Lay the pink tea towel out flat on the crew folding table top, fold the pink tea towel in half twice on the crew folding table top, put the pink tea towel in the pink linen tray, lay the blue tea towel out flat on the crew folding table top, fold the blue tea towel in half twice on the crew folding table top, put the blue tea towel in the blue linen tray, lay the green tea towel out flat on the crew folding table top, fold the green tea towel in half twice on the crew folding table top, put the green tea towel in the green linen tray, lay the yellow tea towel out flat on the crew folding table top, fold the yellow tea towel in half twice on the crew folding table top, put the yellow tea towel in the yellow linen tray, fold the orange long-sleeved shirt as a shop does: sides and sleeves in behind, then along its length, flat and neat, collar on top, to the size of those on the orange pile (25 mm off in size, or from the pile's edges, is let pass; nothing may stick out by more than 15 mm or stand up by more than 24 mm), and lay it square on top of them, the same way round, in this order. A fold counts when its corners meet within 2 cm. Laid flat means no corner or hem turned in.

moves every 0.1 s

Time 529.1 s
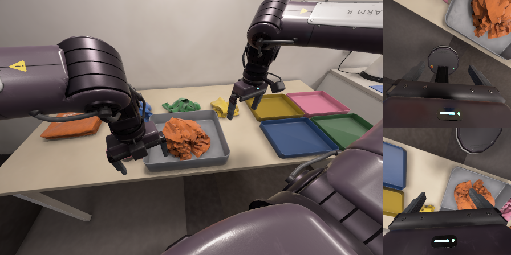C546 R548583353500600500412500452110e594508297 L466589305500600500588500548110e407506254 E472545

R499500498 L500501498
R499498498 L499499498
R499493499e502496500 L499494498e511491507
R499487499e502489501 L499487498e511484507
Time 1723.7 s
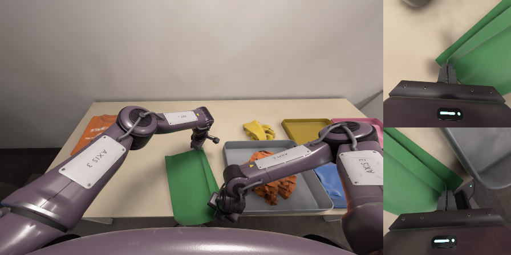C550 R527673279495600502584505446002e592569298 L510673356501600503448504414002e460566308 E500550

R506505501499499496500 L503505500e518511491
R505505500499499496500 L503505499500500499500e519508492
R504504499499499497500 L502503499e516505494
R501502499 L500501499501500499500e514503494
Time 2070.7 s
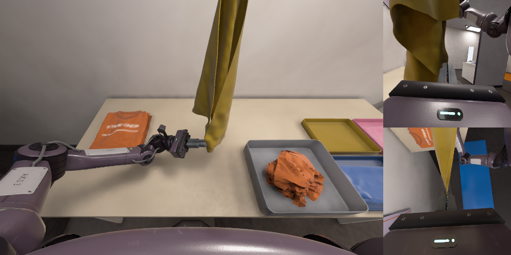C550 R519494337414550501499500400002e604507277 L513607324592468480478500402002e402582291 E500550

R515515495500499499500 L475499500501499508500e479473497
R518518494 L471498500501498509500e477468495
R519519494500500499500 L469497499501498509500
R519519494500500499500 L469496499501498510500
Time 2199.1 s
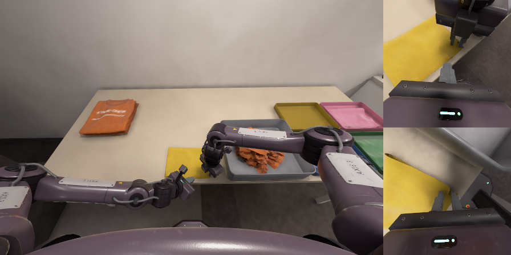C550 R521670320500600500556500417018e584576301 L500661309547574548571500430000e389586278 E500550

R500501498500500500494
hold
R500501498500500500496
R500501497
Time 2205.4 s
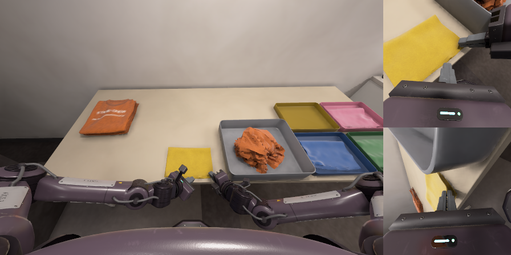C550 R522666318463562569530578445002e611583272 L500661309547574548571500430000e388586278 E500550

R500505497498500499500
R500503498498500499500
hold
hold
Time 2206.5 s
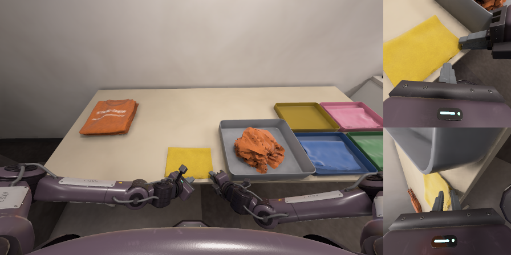C550 R523667317464564567530576443010e612583271 L500661309547574548571500430000e388586278 E500550

R501497495
R501496494
R502495494
R503493493
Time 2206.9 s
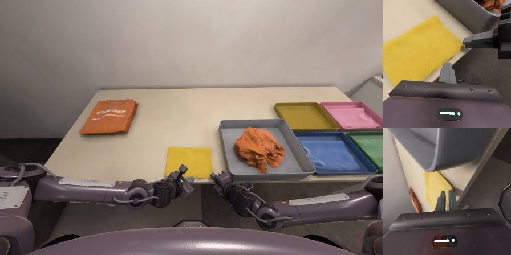C550 R524664315464565567530576443007e613581270 L500661309547574548571500430000e388586278 E500550

R503492492
R502491490
R502493491
R501495494e509493486
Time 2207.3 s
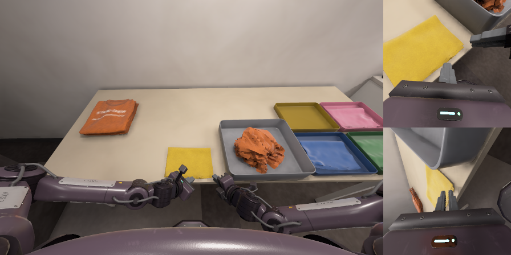C550 R526661312464565567530576443007e616579267 L500661309547574548571500430000e388586278 E500550

R500498496
R500500498
hold
hold
R498501500499499499500 L497501499500502501500
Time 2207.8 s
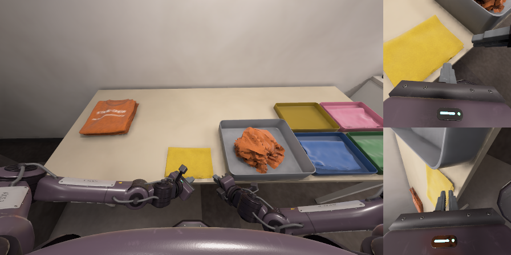C550 R526660311464564567530576443007e616579265 L500661309547574548571500430000e388586278 E500550

R497501501498499498503 L495501498500504503500
R495501502496498496503 L493500499501508505500
R494501502493497495503 L491499500501512506500
R494500502492497494503 L489499500500515507500
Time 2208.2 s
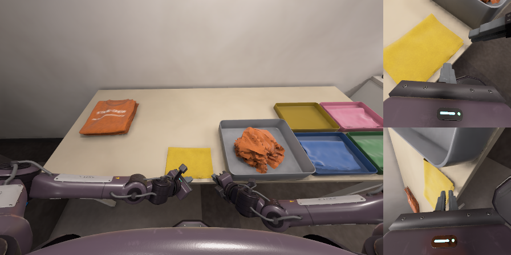C550 R524660312465570562536571439009e617577267 L497661310547577543562505422000e386583279 E500550

R495500502492496494497 L488499499500516508500
R494500503491496494500 L487499499500515509500
R495500502491496493490 L488498500500515509500
R495500502491496493500 L488498501500516509500e507488517
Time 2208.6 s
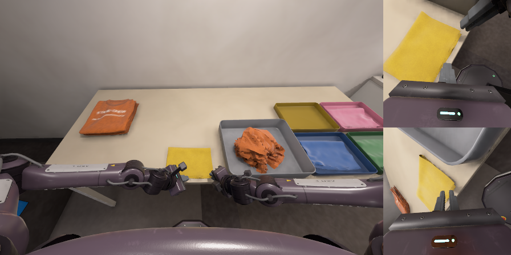C550 R522660314469580551546559434010e615574272 L493659310546583532541512410000e385577280 E500550

R495500502491496493500 L487499500500516509500e508488517
R496500503491497493500 L486500500501515509500e509489516
R496501503491497493500 L487500501501515508500
R495501502491496494500 L488500502500516508500
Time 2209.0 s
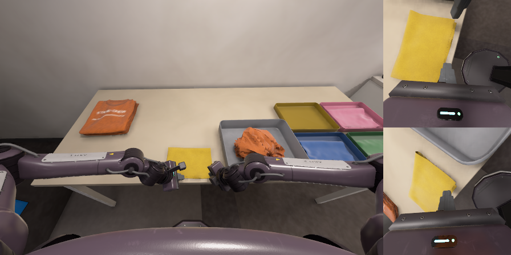C550 R521660315475589539554546429000e610574281 L488659310541588523517517403000e385572284 E500550

R496501503492497494500 L488501503500516509500
R496503503493497494500 L489503504500515509500
R496503503494497495500 L489505505500515509500
R495503503494498495500 L489504506501516508500
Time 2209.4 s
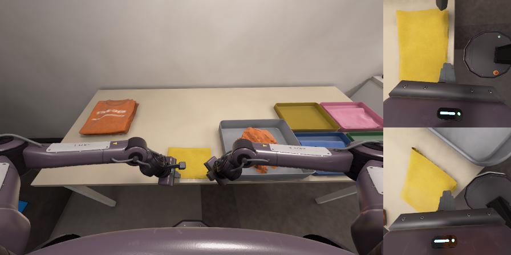C550 R520660317480594529560535428000e603574288 L484659312534593515494518402000e389569288 E500550

R495503503494498495500 L489504506501516508500
R495503504494497495500 L489504506500515509500
R495503504494498496500 L489504507500515509500
R495503503495498496500 L489504507501516509500
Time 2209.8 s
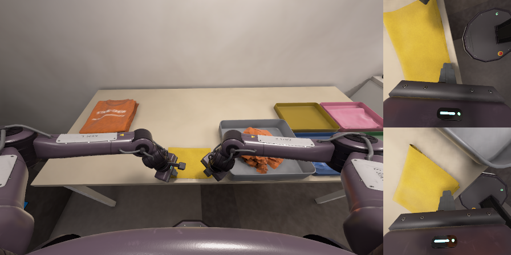C550 R518662319486597518565523427000e596574294 L479661316523597508466515407000e393566293 E500550

R496502503495497495500 L489504506501516509500e521491519
R496502504494497495500 L488505506501515508500
R495503504494498496500 L488504507501515508500
R495503503495498496500 L489504507500515508500
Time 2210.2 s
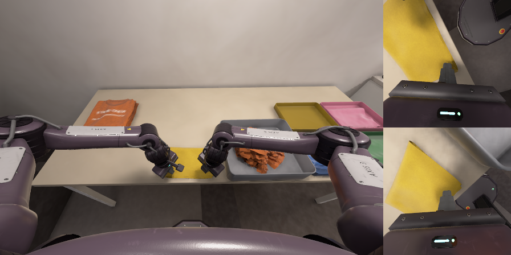C550 R517662321492599509569512429000e589574299 L474662319512599505443511419000e398563298 E500550

R496502502495498496500 L491503506500513508500
R498502501496499497500e496494504 L493503504501509506500
R498502501498499498500e501492502 L495502503501506503500
R498501499e504494500 L497502501500503501500
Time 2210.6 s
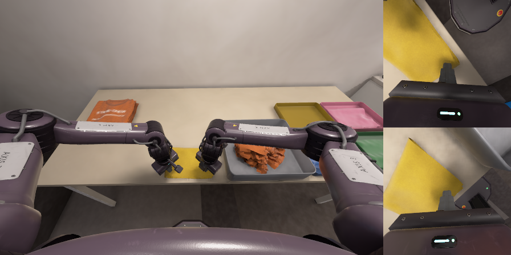C550 R516663321496600504571505430000e584573302 L471663321504600504430505429000e402562301 E500550

hold
hold
L499500499
hold
R499503500 L498503499
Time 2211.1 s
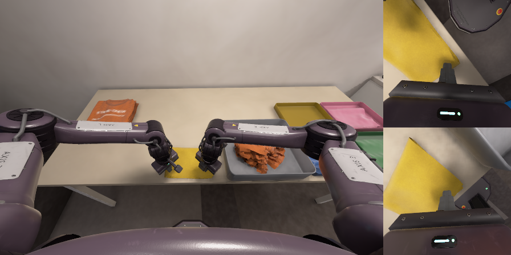C550 R516663321497600504571505430000e583572303 L471663321504600504430505429000e402561301 E500550

R499506500 L498506499
R500510500 L496510500
R500512500 L495513500
R499512500 L496513500
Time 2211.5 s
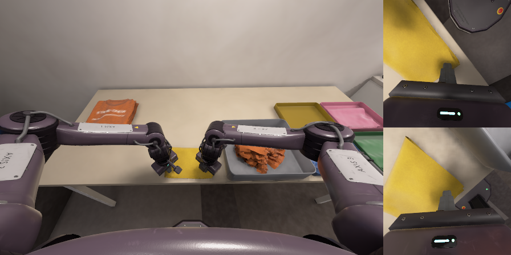C550 R516666322497600503571505430000e583573302 L470667321504600503430505429000e402563301 E500550

R499511499 L498511500
R499509499 L499509500
R499507500 L499508500
R499505500 L499505499
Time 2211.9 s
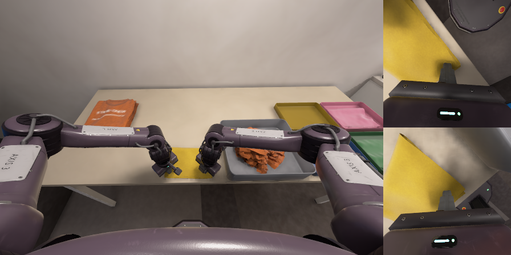C550 R516670322497600504571505430000e582575302 L470670322504600504430505429000e403565301 E500550

R499503499 L499503499
R499503499 L499504499
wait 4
L499504499
L499505499
R500502499 L499506499
R501502499
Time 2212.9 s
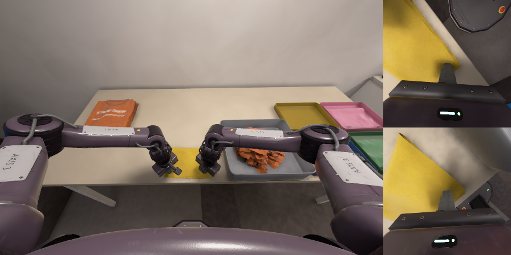C550 R516671322497600504571505430000e582575302 L470671322504600504430505429000e403565301 E500550

R503503499
R504503498
R504503498
R504503498
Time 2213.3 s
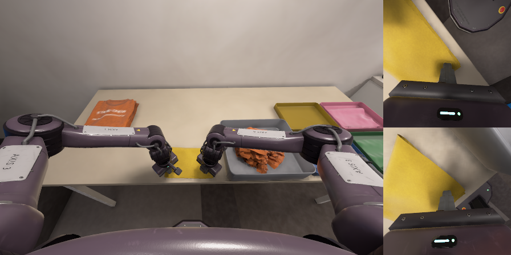C550 R517671322496600504571505430000e584575302 L470671322504600503430505429000e404565301 E500550

R505503498
hold
R503503499
hold
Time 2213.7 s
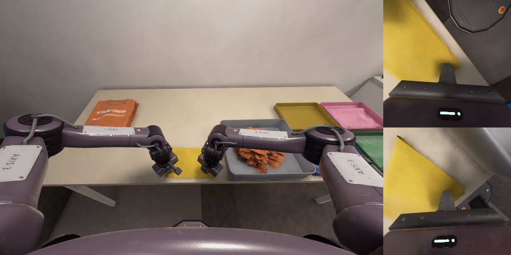C550 R518671322496600504571506430000e585575301 L470671322504600503430505429000e404566301 E500550

hold
hold
R502502499
R502500499
R501497500
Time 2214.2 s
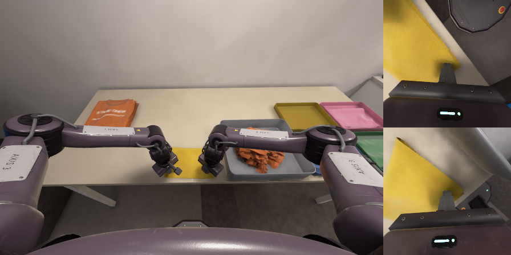C550 R519670322496600504571505430000e585575301 L470671322504600503430505429000e404565301 E500550

R499494500 L498504498
R498491501 L498501499
R497489502 L498496499
R496488504 L498492499
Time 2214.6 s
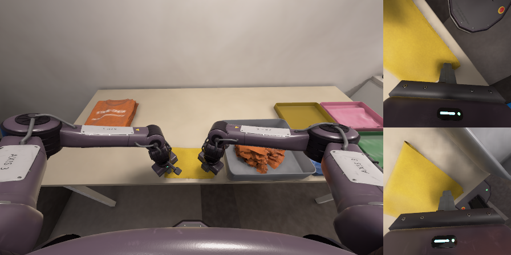C550 R519666322496600504571505430000e585573301 L470670321504600503430505429000e403565300 E500550

R495489507 L498491499
R492491512 L499493499
R491493516 L499497499
R491494518 L499500499
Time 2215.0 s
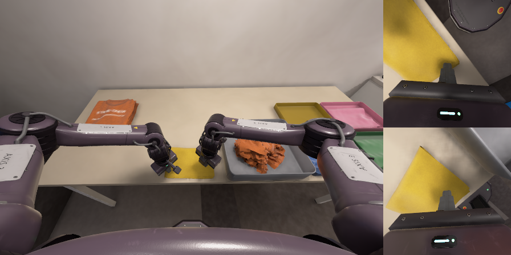C550 R516662328497600504571505430000e582571303 L470666321504600504430505429000e402563300 E500550

R491494517e495488505
R494496512e498485505
R496498507e501489503
R498500503
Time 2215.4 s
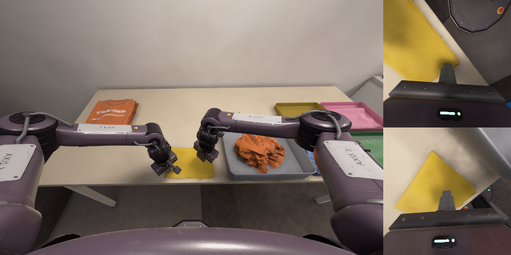C550 R514660333497600504571505430000e578567306 L470666321504600504430505429000e402563300 E500550

R498499501
hold
hold
R499501498500502500500 L500501499500499500500
R500502496500504500500 L503501499500498500500
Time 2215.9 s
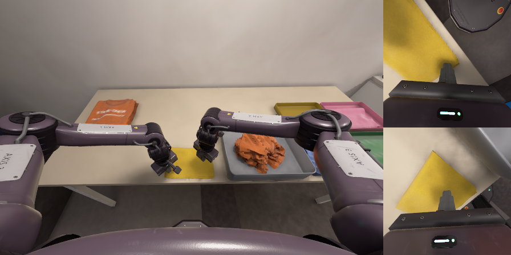C550 R514660333497600504570505429000e578567306 L470666321504600504430505428000e402563300 E500550

R501503492499508500500 L506500500500496500500e515498509
R502504488499513501500 L509500500499493499500
R502505485499515501500 L510499499499491499500
R502505484498516501500 L511499499499491499500
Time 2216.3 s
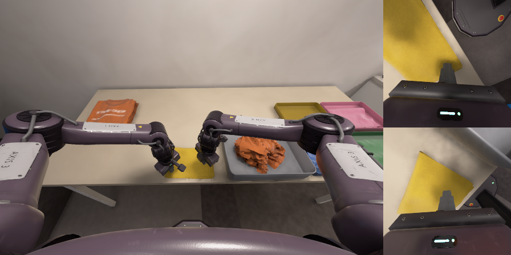C550 R515661330496600503559505420000e581569305 L473666321504600503436505423000e405564302 E500550

R502505484498516501500 L511500500499491499500
R502505485499517500500 L512500500499491499500
R502505484499517500500 L512499500499491499500
R502505484498516501500 L512498500499491499500
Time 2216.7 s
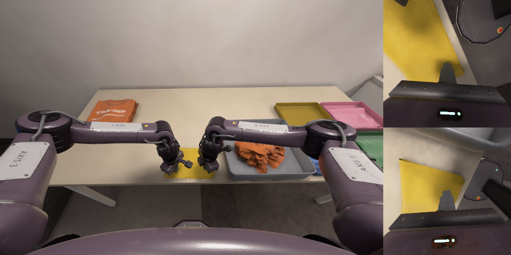C550 R516663322496600502534503406000e584572302 L480665322505600502449504414000e409565304 E500550

R502505483498516501500 L512499499499491499500
R501505484499516501500 L511499499499491499500
R502505485499515501500 L510499499499492499500
R502504486498514501500 L509500499499493499500
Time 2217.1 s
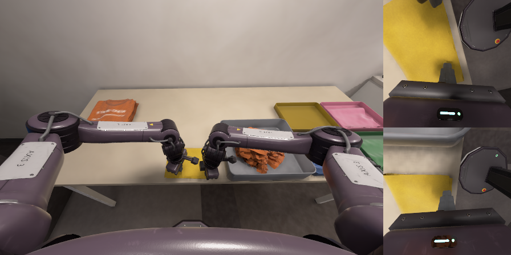C550 R517665316494600501511502401000e587575299 L485664322506600501461503408000e412567305 E500550

R500503489498510501500 L507501500499495499500
R500502494500505500500 L504500500500497499500
R499501497500502500500 L500500499500498500500
Re507495497
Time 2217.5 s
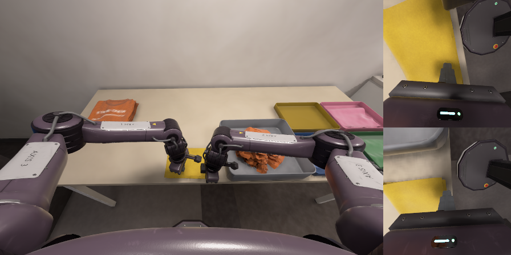C550 R518665313493600500501500400000e589576298 L487664322507600500466503406000e414568305 E500550

hold
hold
L499505499
L499508499
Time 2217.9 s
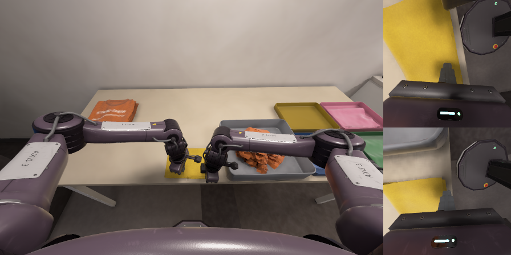C550 R518666313493600500501500400000e589576298 L487665322506600500466502406000e414568305 E500550

L498511499
L498512500
L498512500
L499510499
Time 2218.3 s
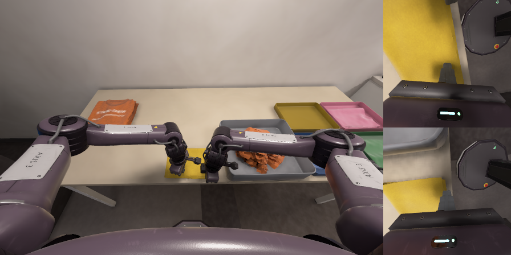C550 R518666313493600500501500400000e589576298 L487669322506600500466502406000e415571305 E500550

L499507498
L499504499
R499501499 L498504499
hold
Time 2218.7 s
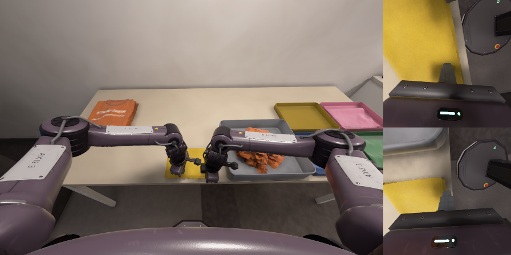C550 R518666313493600500501500400000e589576298 L487671322506600500466502406000e415571305 E500550

hold
hold
R499502500
R499504500
R499507500
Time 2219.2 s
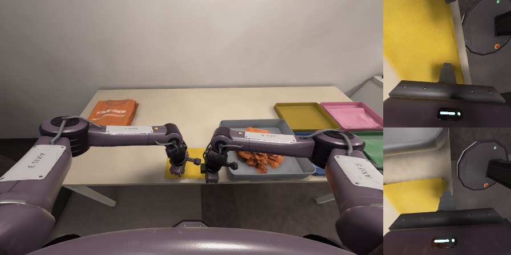C550 R518667313493600500501500400000e589576298 L487671322506600500466502406000e415571305 E500550

R499510500
R499510500
R499509500
R499507500
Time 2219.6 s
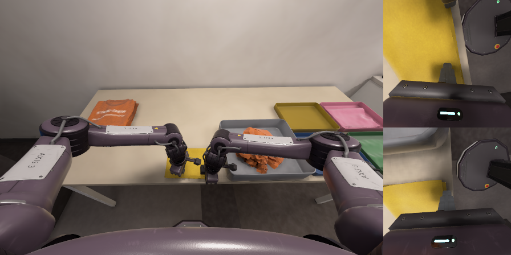C550 R518671313493600500501500400000e588578298 L487671322506600500466502406000e415571305 E500550

R499506499
R499505499
R499505500
hold
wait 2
